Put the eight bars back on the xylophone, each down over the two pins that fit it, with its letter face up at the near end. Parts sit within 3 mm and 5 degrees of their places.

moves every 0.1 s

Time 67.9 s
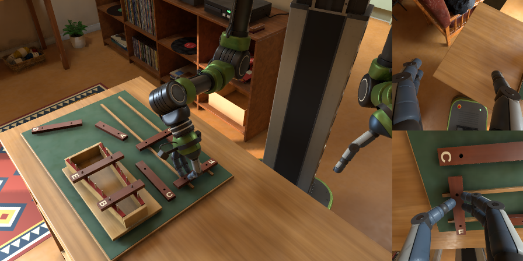C541 R492672411501600499436502577009t500488644i512514646m488514646e528629496 L591625363475581447409500542126t500575645i512426647m488426647e635631453

hold
Rt500514493i500488495m500488495
hold
Rt500516492i500486494m500486494
hold
R500498501t500517491i500485493m500485493
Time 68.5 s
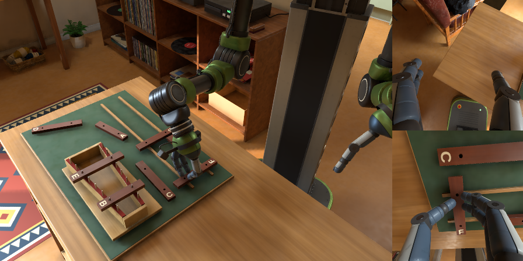C541 R492672411501600499436502577009t500488644i512514646m488514646e528629496 L591625363475581447409500542126t500575645i512426647m488426647e635631453

R500497501
R500495501t500519490i500484493m500484493
R501493501
R501490501t500520489i500482492m500483492
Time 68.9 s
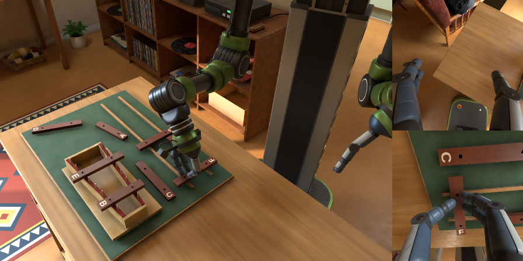C541 R492671411501600499436502577009t500488644i512514646m488514646e528629496 L591625363475581447409500542126t500575645i512426647m488426647e635631453

R501487501
R498481501497495503500t500522488i500481491m500481491
R493473500492488508500
R486469500487478515500t500523487i500480491m500480491
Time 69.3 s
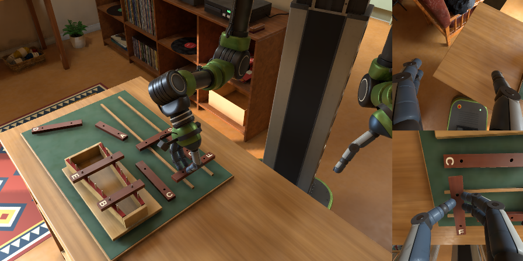C541 R491664411496600493430502571009t500488644i512514646m488514646e528629496 L591625363475581447409500542126t500575645i512426647m488426647e635631453

R481469499483470520500
R477472499483464525500t500524486i500479490m500479490
R475475499484462528500
R475478498487461530500t500526485i500478489m500478489
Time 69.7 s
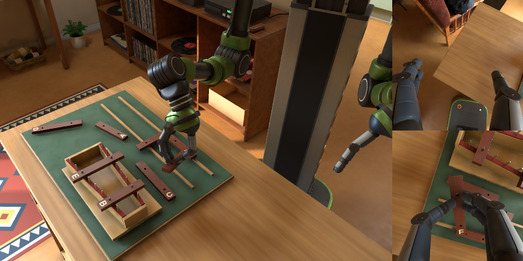C541 R483655410476592469408488538009t500488643i512514646m488514646e529630499 L591625364475581447409500542126t500575645i512426647m488426647e635631453

R474481498491461532500
R473483498495461534500
R473485499498461535500
R473486499502462535500
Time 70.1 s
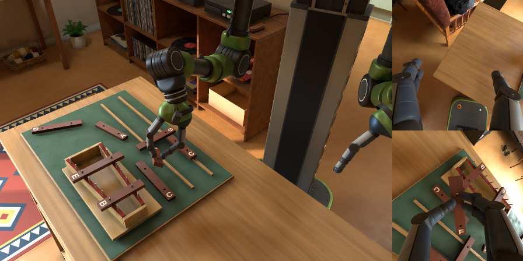C541 R473649409461577449412453498009t500488644i512514646m488514646e529630499 L591625363475581447409500542126t500575645i512426647m488426647e635631453

R472487499506463536500
R471489499510464536500
R471490499514464535500
R471492499518465533500
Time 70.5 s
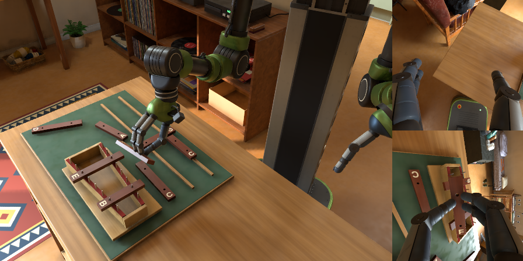C541 R463645408455566440446426459009t500488644i512514646m488514646e528629497 L591625363475581447409500542126t500575645i512426647m488426647e635631453

R471493500521465531500
R472496500525464528500
R472497501528464525500
R473500501531464520500
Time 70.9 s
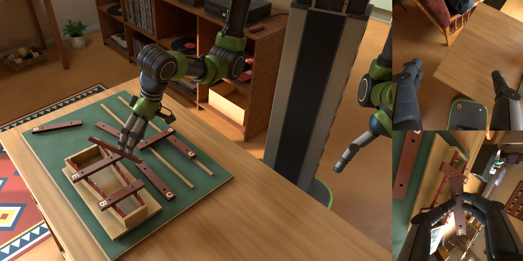C541 R453644408460570441494434425009t500488644i512514646m488514646e524627492 L591625363475581447409500542126t500575645i512426647m488426647e635631453

R474502502534464515500
R475505502535464508500
R477507502537464502500
R479510503537465496500
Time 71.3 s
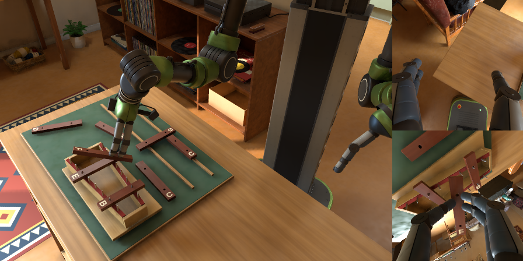C541 R445647409475588460534469411009t500488644i512514646m488514646e516623482 L591625363475581447409500542126t500575645i512426647m488426647e635631453

R481512503537466491500
R485515503533470487500
R488517503528476486500
R493515503521484489500
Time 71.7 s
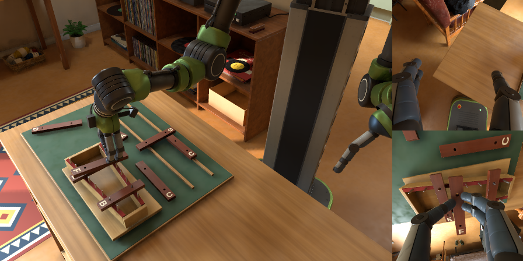C541 R440653411498600490560493420009t500488644i512514646m488514646e506613470 L591625363475581447409500542126t500575645i512426647m488426647e635631453

R497510503512491493500
R499505502
hold
R501500501
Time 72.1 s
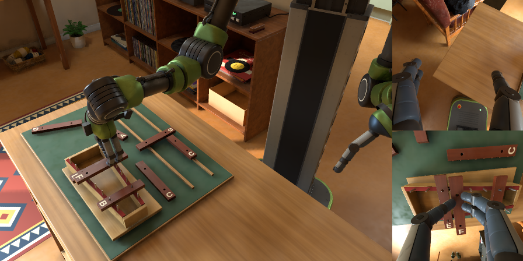C541 R440655411503600498564496423009t500488644i512514646m488514646e503610466 L591624364475581447409500542126t500575645i512426647m488426647e635631454

hold
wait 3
R500500501499500501500
R500502502
R500504502
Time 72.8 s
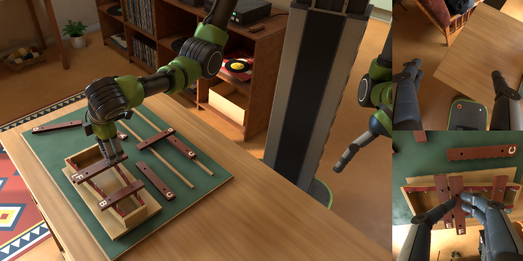C541 R440656411502600497564496423009t500488644i512514646m488514646e503610466 L591625363475581447409500542126t500575645i512426647m488426647e635631453

R500505502
R500505501
R500506501
R501506501
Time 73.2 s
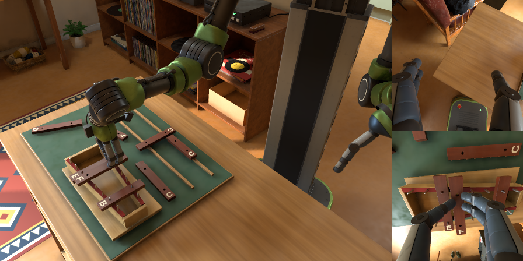C541 R439658411502600497564496423009t500488644i512514646m488514646e503610467 L591625363475581447409500542126t500575645i512426647m488426647e635631453

R501506501
R501506501
R500506501
R500506501
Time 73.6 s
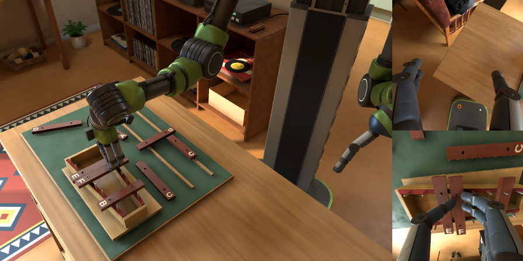C541 R439660411502600497564496423009t500488644i512514646m488514646e503611467 L591625363475581447409500542126t500575645i512426647m488426647e635631453

R501505501
R501504501
hold
hold
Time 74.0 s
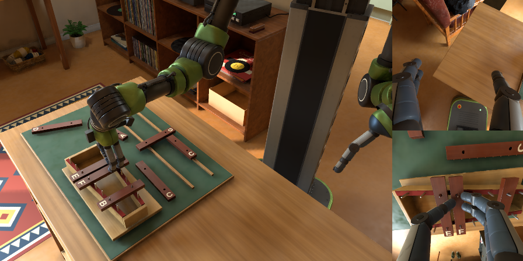C541 R439661411502600497564496423009t500488644i512514646m488514646e503611467 L591624364475581447409500542126t500575645i512426647m488426647e635631453

hold
R500499501t500523486i500480490m500480490
R500496501t500512494i500489495m500489495
R500490501t500497500i500500499m500500499
R501482501499499502500t500492502i500504500m500504500
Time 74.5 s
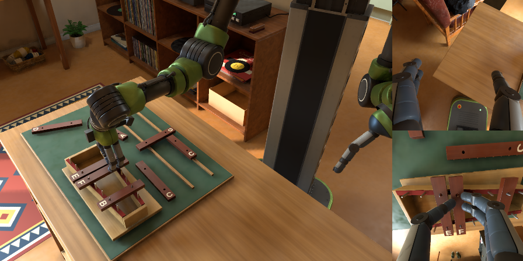C541 R439661411502600497564496423009t500488643i512514646m488514646e503611467 L591625363475581447409500542126t500575645i512426647m488426647e635631453

R506478501496492507500t500491503i500505501m500505501
R513478502492484514500t500493502
R522483504488474520500t500498501i500502501m500502501
R529488506487466524500
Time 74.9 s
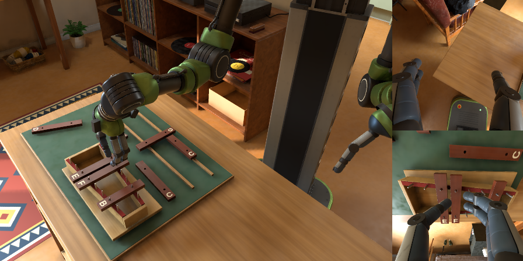C541 R442654411490599489575500434022t500480646i512519647m488519647e511618474 L591625363475581447409500542126t500575645i512426647m488426647e635631454

R535493507489460525500
R537498507492457524500
R539503507497454521500
R539507506503453518500
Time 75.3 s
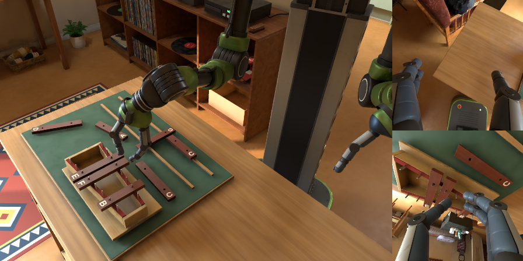C541 R453653413474592471595519475022t500480646i512519647m488519647e529629495 L591624364475581447409500542126t500575645i512426647m488426647e635631453

R537512504509452512500
R533517502515454506500
R527523499521457498500
R520527495525461493500
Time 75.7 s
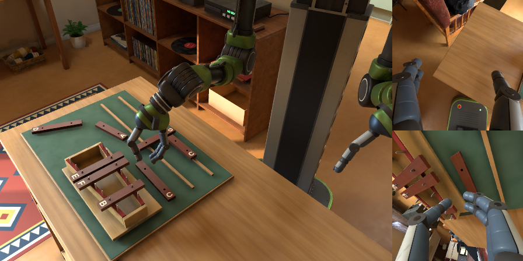C541 R465658413482595474592526530021t500480646i512519647m488519647e535631505 L591624364475581447409500542126t500575645i512426647m488426647e635631453

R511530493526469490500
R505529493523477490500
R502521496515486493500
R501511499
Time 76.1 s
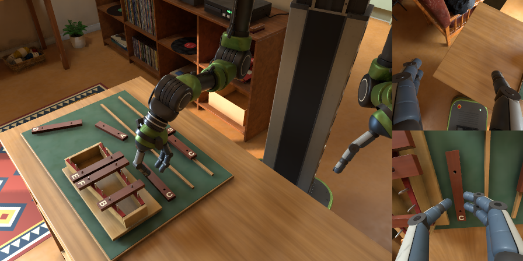C541 R468668411498600497580504560021t500480646i512519647m488519647e529629496 L591625363475581447409500542126t500575645i512426647m488426647e635631453

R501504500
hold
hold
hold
